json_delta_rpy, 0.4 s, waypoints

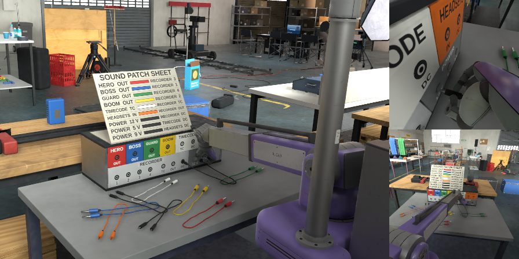R 922 -123 46, 49 25 -83, 12 -97 -22, 0, tips 18 36 104, 19 58 104, 7 33 73, -8 29 66, -17 30 59. Base. Camera -653 910 751, 81 -52 -28, -53 -85 4

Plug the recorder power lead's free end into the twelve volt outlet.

{"arm": {"position": {"x": 3.3, "y": -2.2, "z": -0.7}, "rotation": {"roll": 0.3, "pitch": -0.3, "yaw": -0.5}, "thumb": {"thumb_x": 0.0, "thumb_y": 9.0, "thumb_z": -6.0}, "index": {"index_x": 2.1, "index_y": -10.5, "index_z": -6.1}, "middle": {"middle_x": 0.0, "middle_y": 0.0, "middle_z": -2.0}, "ring": {"ring_x": -1.0, "ring_y": 0.0, "ring_z": -2.0}, "little": {"little_x": 1.1, "little_y": 0.1, "little_z": -0.8}}, "base": {"forward": 0.2, "left": -0.2, "turn_left": 0.0}}
